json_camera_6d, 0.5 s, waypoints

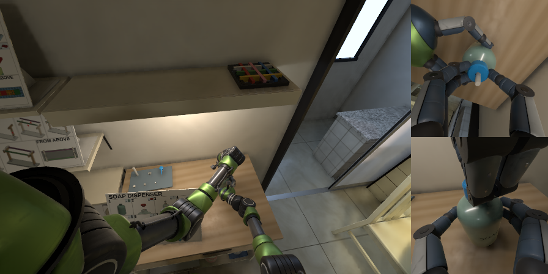R 101 249 996, -12 -45 88, 99 -10 9, 70, tips 0 -43 145, 12 43 146, -12 44 146. L 100 209 967, 1 72 69, -49 -60 63, 26, tips 0 21 143, 12 -23 146, -12 -22 145. Base. Camera 970, 0 -71 -71
{"right": {"position": [0.101, 0.249, 0.996], "rotation": [-0.046, -0.888, -0.458, 0.991, -0.097, 0.090], "gripper": 0.070, "thumb": [0.000, -0.043, 0.145], "index": [0.012, 0.043, 0.146], "middle": [-0.012, 0.044, 0.146]}, "left": {"position": [0.100, 0.209, 0.967], "rotation": [-0.870, 0.343, -0.353, -0.492, -0.598, 0.632], "gripper": 0.026, "thumb": [0.000, 0.021, 0.143], "index": [0.012, -0.023, 0.146], "middle": [-0.012, -0.022, 0.145]}, "base": [0.000, 0.000, 0.000]}

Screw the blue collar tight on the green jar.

{"right": {"position": [0.101, 0.249, 0.997], "rotation": [-0.042, -0.888, -0.457, 0.991, -0.095, 0.092], "gripper": 0.055, "thumb": [0.000, -0.014, 0.139], "index": [0.012, 0.019, 0.143], "middle": [-0.012, 0.020, 0.143]}, "left": {"position": [0.100, 0.208, 0.966], "rotation": [-0.928, -0.264, 0.261, 0.371, -0.653, 0.660], "gripper": 0.011, "thumb": [0.000, 0.000, 0.134], "index": [0.012, -0.003, 0.139], "middle": [-0.012, -0.004, 0.139]}, "base": [0.000, 0.000, 0.000]}
